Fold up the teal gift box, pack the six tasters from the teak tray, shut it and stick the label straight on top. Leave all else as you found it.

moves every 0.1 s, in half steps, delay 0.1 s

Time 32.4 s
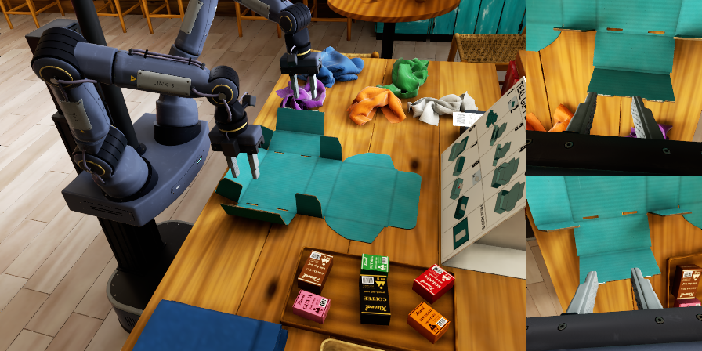C539 R473661455510599496593489466041e393579452 L515662542508600496407509535050e455584596

R467510595499500496500 L470522414501500506500
R464508600499500496503 L468526415501500506511
R462510602499500496500 L469532419501500506500
R461516598499500496503 L474540424501500504505
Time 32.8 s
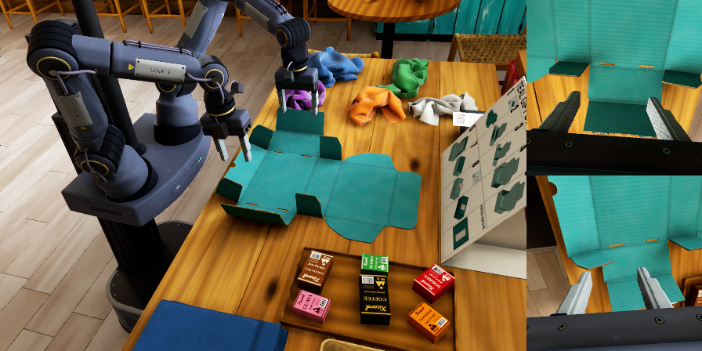C539 R466663475513599495593486466056e389577456 L509666524503600499406503535087e462587586

R464530589499500496500 L480554443500500502500
R469548576 L486570464500500502500
R480572551 L494578483
R489590527 L501582494
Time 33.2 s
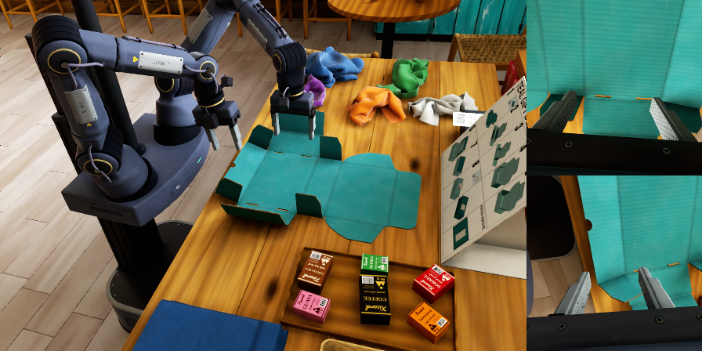C539 R459670494516599494592483466059e392576459 L505677511500600500406500535092e469592576

R496586509500500498500 L500570502
R498572502 L496558503
R498538500 L496530501
R498512498502500500500
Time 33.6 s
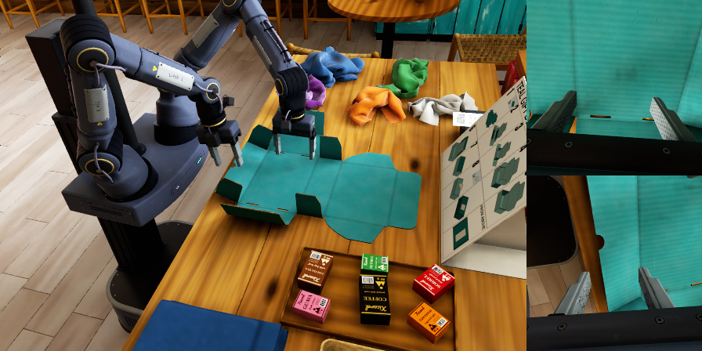C539 R458687498516598493592483466059e404578463 L505692511500600500406500535092e473597572

hold
hold
hold
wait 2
R500498502
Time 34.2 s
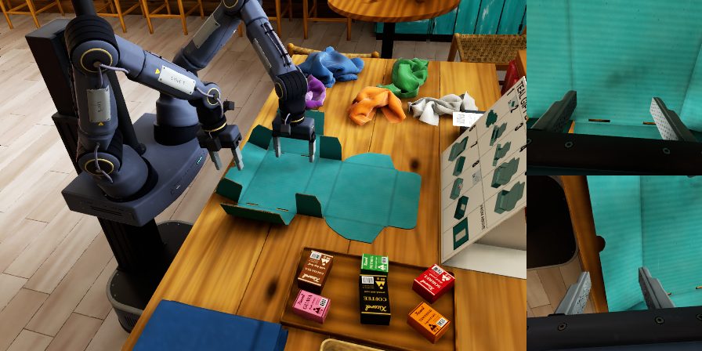C539 R458689497516598494592483466059e405578463 L505694511500600500406500535092e474597572

hold
hold
hold
R498514500500498500500 L496518501500498500500
R498528500 L494536501500496500500
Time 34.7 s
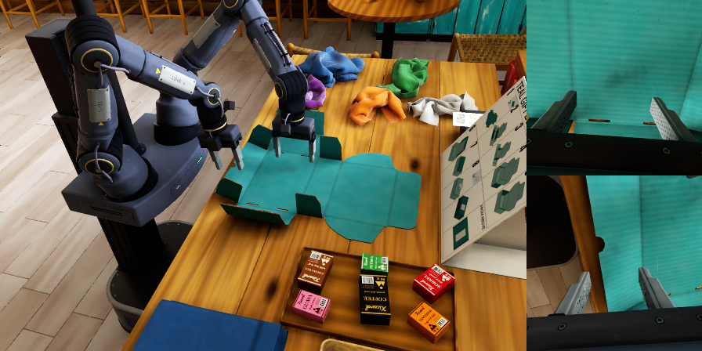C539 R458689498516598494592483466059e405579463 L505694511500600500406500535092e474597572

R502536498500498500500 L495542503
R504532497500498500500 L496530503
R507522494 L498516502
R513512493
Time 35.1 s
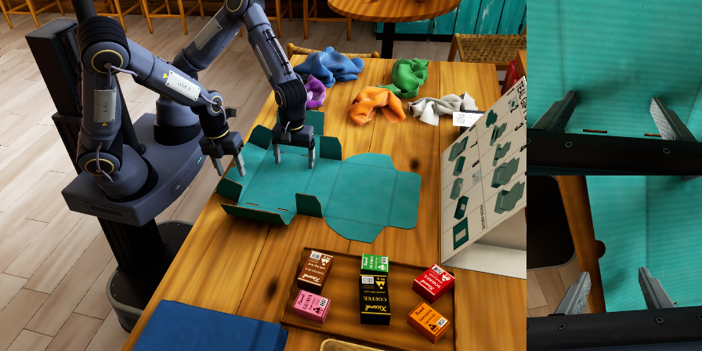C539 R459695497516599494593483467059e411580464 L504700511500600500406500533092e476599571

R517498494
R517486494
R517474494
R519468492
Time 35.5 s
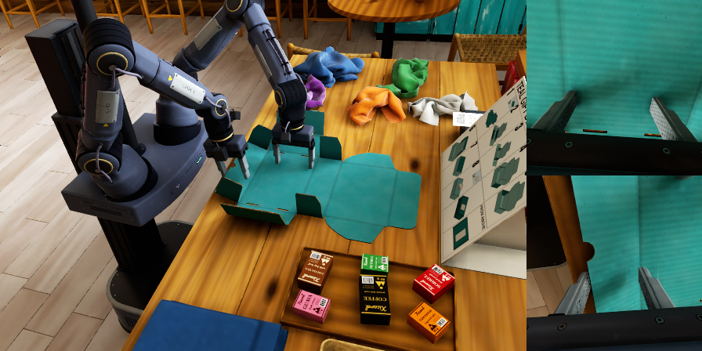C539 R462696496516599494593483467060e412581464 L504700511500600500406500533092e476600571

R529466490
R534470489500500500487
R533492491501500504500
R527516492504500511469
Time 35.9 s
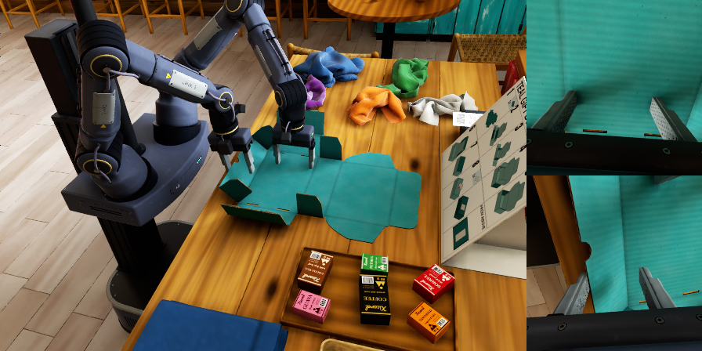C539 R467690494515599495593484468061e411581462 L504700511500600500405500532092e476600571

R518538496508500517500
R508548498506500517468
R506544499505500513500 L494514501
R505540497504502507500 L496510501
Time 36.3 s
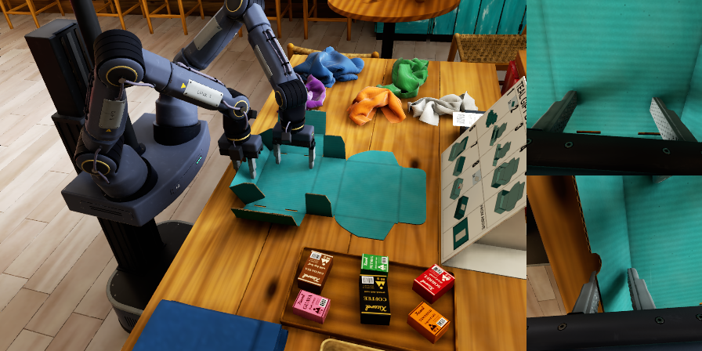C539 R470695494503600499595496468029e419586460 L504700511500600500406500533092e476600571

R500538498 L494496501
R495532497501502506490 L494482499
R491528498501502506490 L496480499
R486528501502502510490
